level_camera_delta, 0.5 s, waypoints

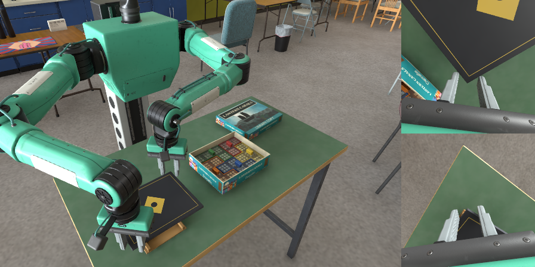R -161 594 366, -1 100 -2, -99 -1 13, 34. L -95 595 619, 0 100 2, -99 0 13, 34. Base. Camera 681, 0 59 81, 100 0 0

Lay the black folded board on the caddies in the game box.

R638501649502498499495 L631505641497499501495 B500500500
